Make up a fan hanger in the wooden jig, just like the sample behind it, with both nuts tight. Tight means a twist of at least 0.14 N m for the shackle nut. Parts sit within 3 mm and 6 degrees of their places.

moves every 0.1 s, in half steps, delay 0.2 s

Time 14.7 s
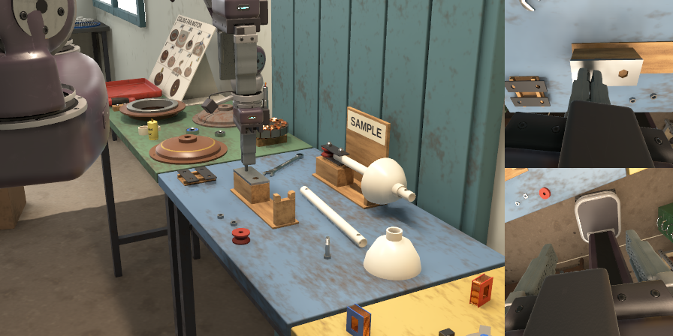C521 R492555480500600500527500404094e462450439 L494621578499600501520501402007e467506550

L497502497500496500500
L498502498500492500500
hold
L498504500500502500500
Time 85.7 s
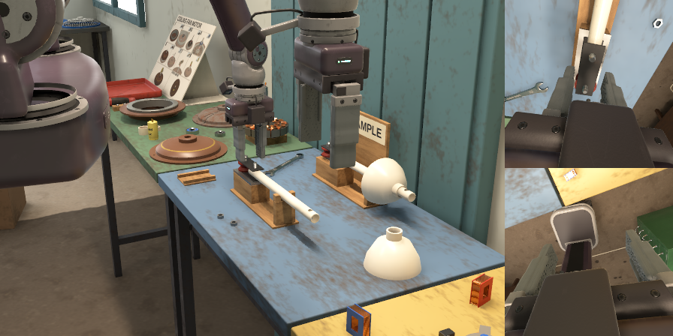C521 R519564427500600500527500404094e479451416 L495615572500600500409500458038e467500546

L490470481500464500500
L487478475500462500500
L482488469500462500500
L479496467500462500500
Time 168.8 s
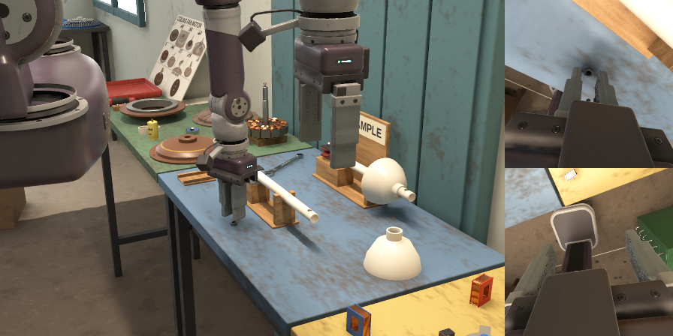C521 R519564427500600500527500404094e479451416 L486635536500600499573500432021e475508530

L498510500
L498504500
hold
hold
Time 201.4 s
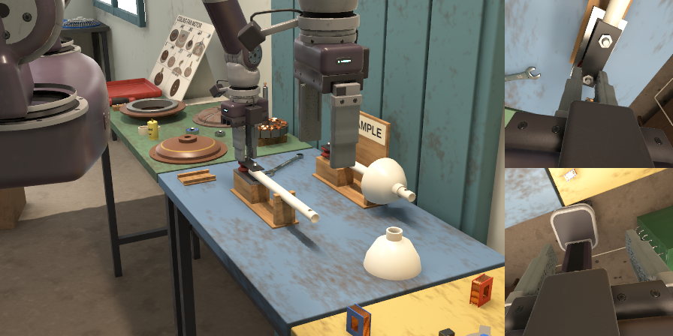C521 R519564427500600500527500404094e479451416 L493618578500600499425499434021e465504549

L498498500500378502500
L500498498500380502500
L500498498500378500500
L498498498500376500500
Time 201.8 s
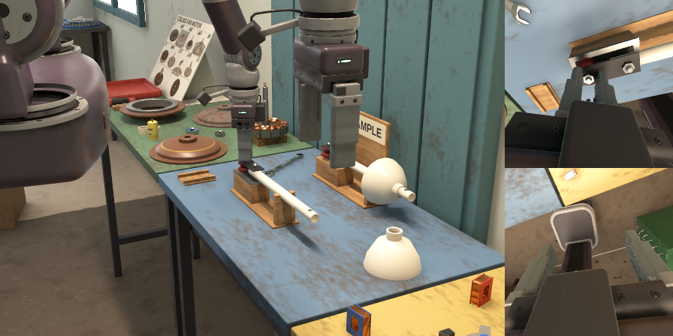C521 R519564427500600500527500404094e479451416 L493618578500600499504499400021e465504550

L498496498500376500500
L498496498500378500500
L498498498500406500500
L498498500500454500500
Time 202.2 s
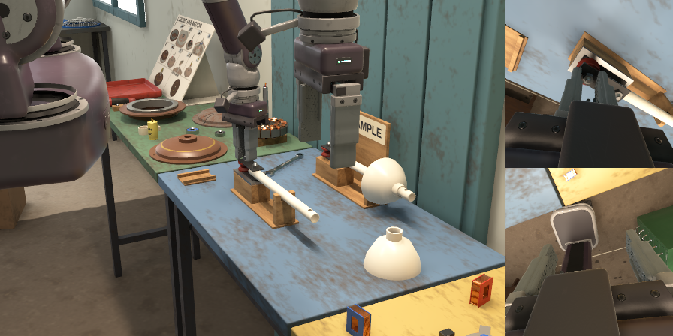C521 R519564427500600500527500404094e479451416 L493618578500600499581499442021e465504550

hold
hold
L498498498
hold
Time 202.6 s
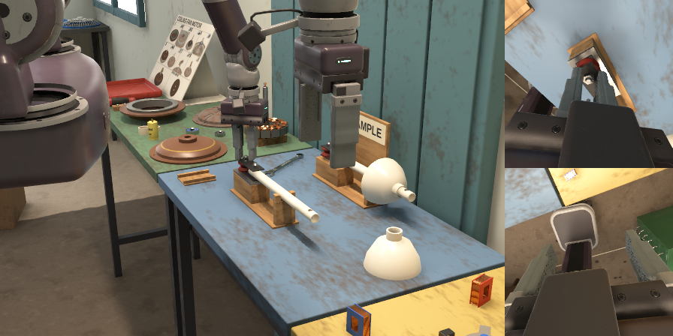C521 R519564427500600500527500404094e479451416 L493618578500600499595499470021e465504550

hold
L498498498500500500497
L498498498500500500497
L498498498502500500497
hold
L498496498500500500497
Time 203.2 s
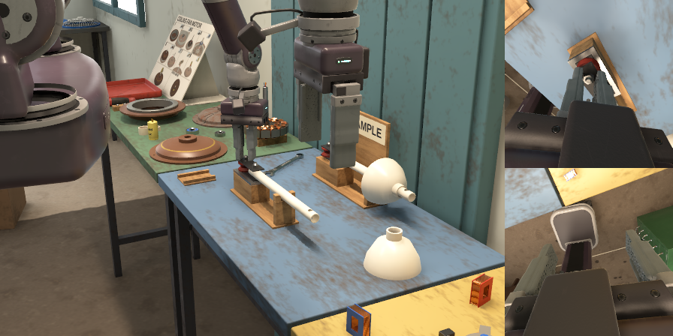C521 R519564427500600500527500404094e479451416 L493618578500600500595500470015e465504550

hold
L500496500500500500497
hold
L498496498500500498497
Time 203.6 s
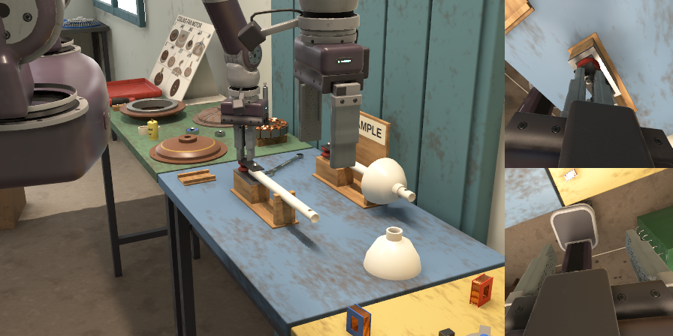C521 R519564427500600500527500404094e479451416 L493618578500600500595500470013e465504549

hold
hold
hold
hold
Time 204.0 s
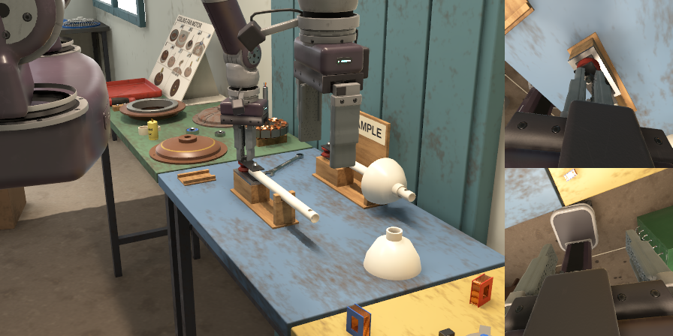C521 R519564427500600500527500404094e479451416 L493618578501600500595499470013e465503550

hold
L500498500500518500500
L500498500500550500500
L498498498500572500500
L498496498500580500500
L498496498500582500500
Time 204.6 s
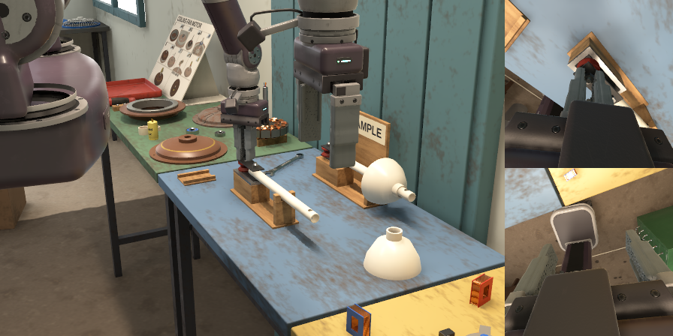C521 R519564427500600500527500404094e479451416 L493619578500600499589499454013e465504550

L498498498500582498500
L498498498500580498500
L498496498500580500500
L498496498502582500500
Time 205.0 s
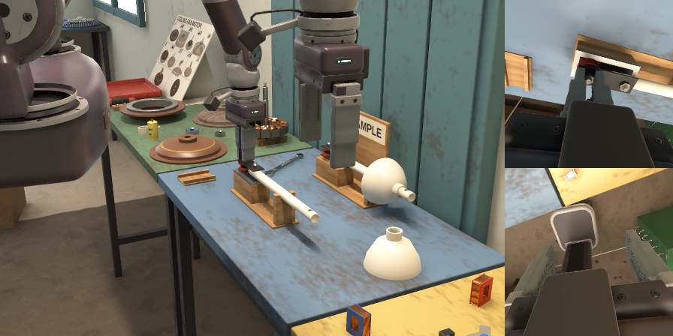C521 R519564427500600500527500404094e479451416 L493619578501600499542499409013e465504550

L500498498500580500500
L500498498500580500500
L498496498500580498500
L498496498500582498500
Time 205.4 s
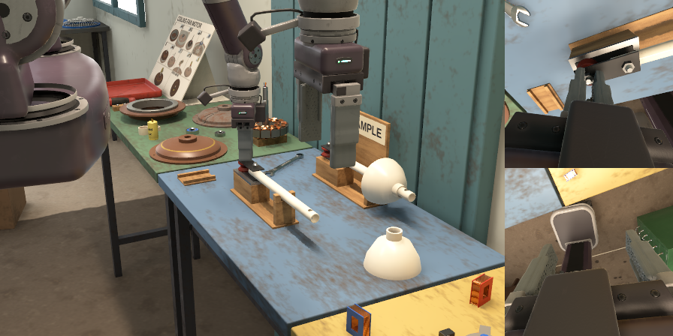C521 R519564427500600500527500404094e479451416 L493619578500600499484499401013e465504550

L498496498500580500500
L500496498500580500500
L500496498500580500500
L498496498500582498500
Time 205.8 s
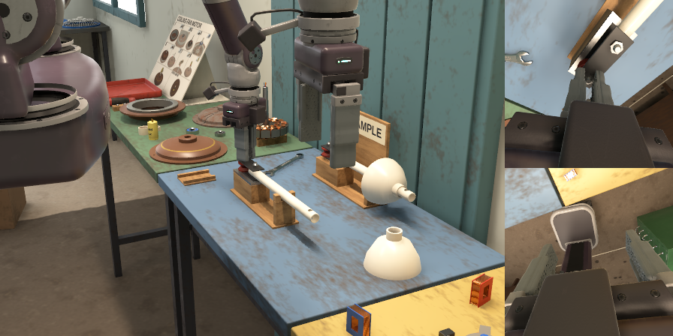C521 R519564427500600500527500404094e479451416 L493619578499600499431499428013e465504549

L498496498500580498500
L498498498500580498500
L500498498500582500500
L498496498500582500500
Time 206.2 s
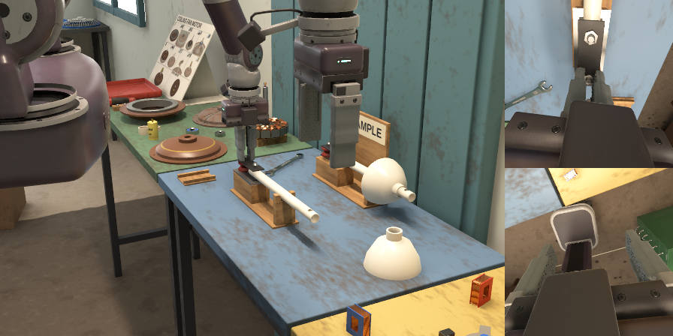C521 R519564427500600500527500404094e479451416 L493619578499600499402499479013e465504549

L498496498500564498500
L498496498500530498500
hold
hold
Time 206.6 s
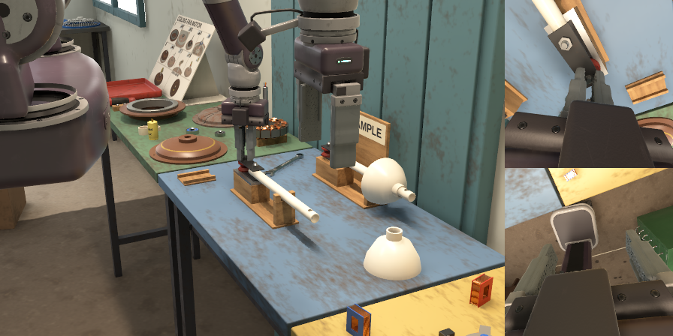C521 R519564427500600500527500404094e479451416 L493619578499600499404500529013e465504549

L498498498500500500508
hold
hold
hold
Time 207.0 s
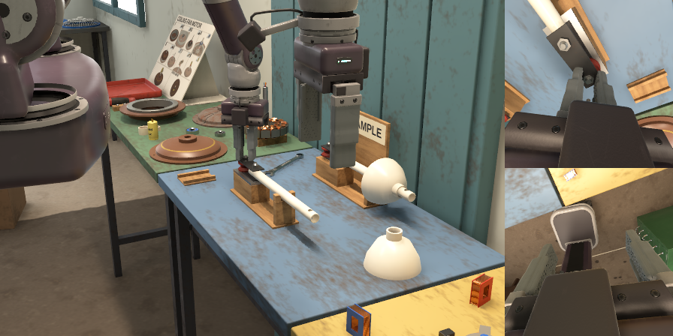C521 R519564427500600500527500404094e479451416 L493619578499600499405499531021e465504549

hold
L498498498500474500500
L498496498500426500500
L498496498500390500500
L497498497500378500500
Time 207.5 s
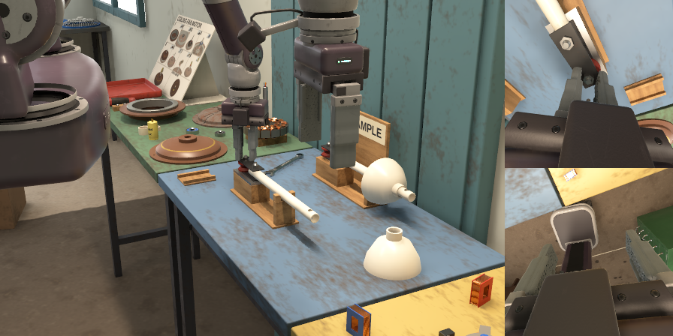C521 R519564427500600500527500404094e479451416 L493619578499600499401499517021e465504549

L498498498500380500500
L498498498500380500500
L498498498500378500500
L498498500500376502500
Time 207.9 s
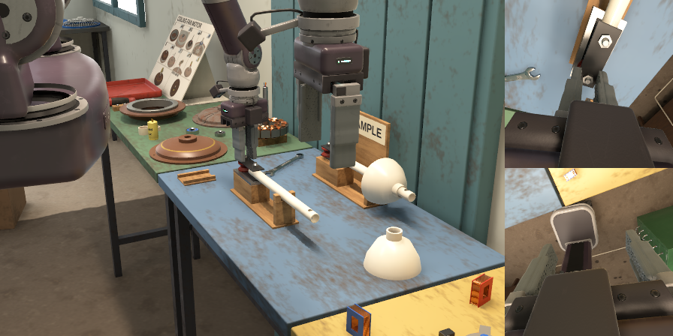C521 R519564427500600500527500404094e479451416 L493619578500600499424500435021e465504550

L500496500500378502500
L500498498500380500500
L498498498500378500500
L497498497500376500500
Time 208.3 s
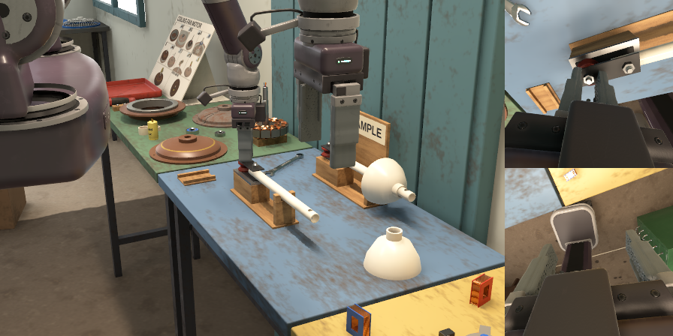C521 R519564427500600500527500404094e479451416 L493619578500600499504499400021e465504550

L498496498500376500500
L498498498500378500500
L500498500500404500500
L498498500500454500500
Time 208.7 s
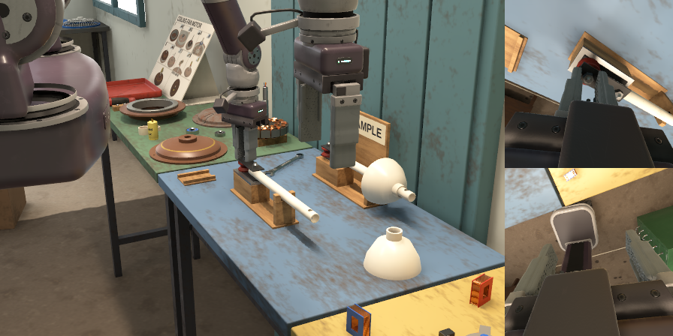C521 R519564427500600500527500404094e479451416 L493619578501600500581499441021e465504550

hold
L498498498
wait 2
L498496498500500500497
L498496498500500500497
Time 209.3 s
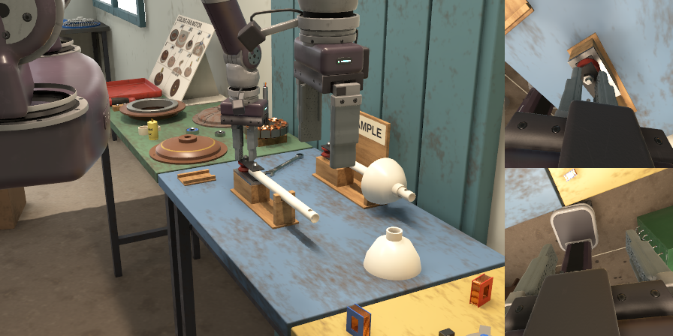C521 R519564427500600500527500404094e479451416 L493619578501600500595499470021e465504550

L498498498500500500497
hold
L500498500502500500497
hold
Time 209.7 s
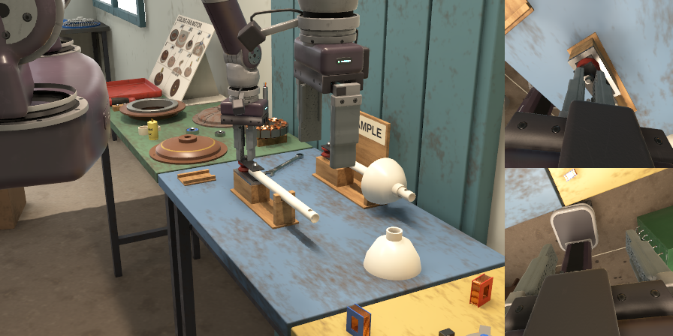C521 R519564427500600500527500404094e479451416 L493619578501600500595499470015e465504549

L498498498500500500497
hold
L498498498500500500497
hold
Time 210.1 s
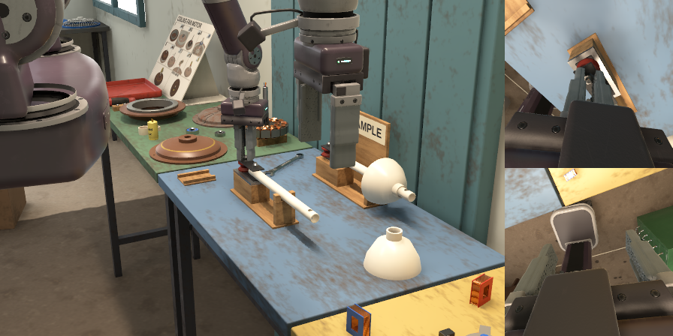C521 R519564427500600500527500404094e479451416 L493619578500600500595500470013e465504549

hold
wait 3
L498498498500518498500
L498498498500550498500
L498498498500574500500
